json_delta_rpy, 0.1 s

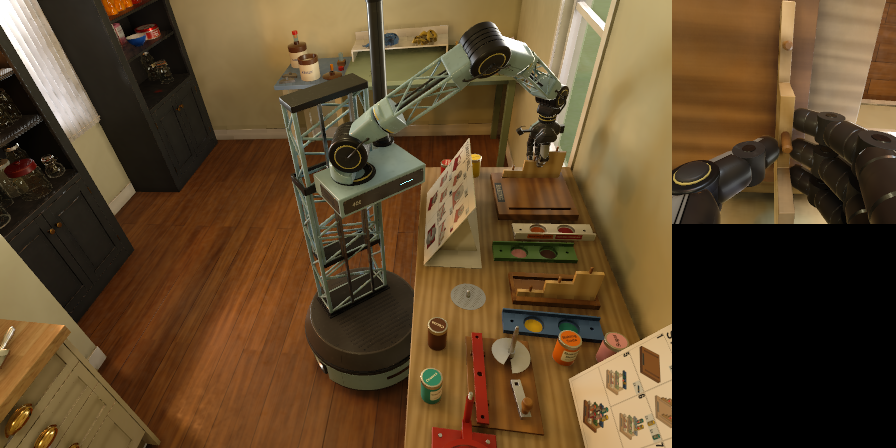R 254 730 110, -1 4 -100, -79 61 3, 7, tips 0 -16 175, 30 14 177, 0 14 178, -30 14 178. Base. Camera 1201 -566 1084, -71 29 -64, 47 87 -12

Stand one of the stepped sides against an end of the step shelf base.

{"arm": {"position": {"x": 0.4, "y": -0.8, "z": -0.8}, "rotation": {"roll": 0.1, "pitch": 0.3, "yaw": 0.0}, "grip": 0.00}}
